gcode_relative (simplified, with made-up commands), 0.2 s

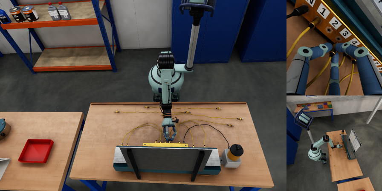R 602 13 61, 93 7 -35, 14 -97 18, 10, tips 0 -13 147, 10 5 146, -12 8 147. Base. Camera 1204 -18 1310, -62 -11 -78, -6 99 -10

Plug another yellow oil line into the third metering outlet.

G91 G1 X0.0 Y0.0 Z0.0 A0.0 B0.0 C0.0 S0.0
M100 (thumb) 0.0 1.2 -0.8
M100 (index) -1.2 -1.0 -0.5
M100 (middle) 1.4 -0.7 -0.5
